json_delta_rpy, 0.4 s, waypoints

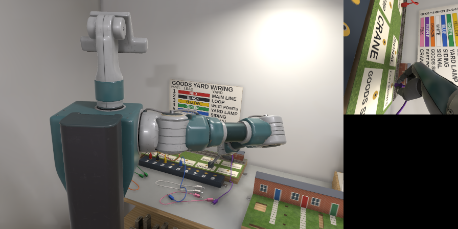R 617 -451 59, 37 -62 -69, 89 46 7, 0, tips 14 36 124, 18 57 126, 7 45 63, -10 44 56, -22 42 51. Camera -616 -199 675, 95 4 -30, 5 -100 2

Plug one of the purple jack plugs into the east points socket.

{"arm": {"position": {"x": -5.2, "y": -2.1, "z": -14.9}, "rotation": {"roll": 0.0, "pitch": 0.2, "yaw": -0.1}, "thumb": {"thumb_x": 4.3, "thumb_y": 21.7, "thumb_z": -8.8}, "index": {"index_x": 2.3, "index_y": -23.4, "index_z": -11.4}, "middle": {"middle_x": 0.0, "middle_y": 0.0, "middle_z": 0.1}, "ring": {"ring_x": -0.4, "ring_y": -0.6, "ring_z": -0.1}, "little": {"little_x": -0.3, "little_y": -0.1, "little_z": 0.4}}}
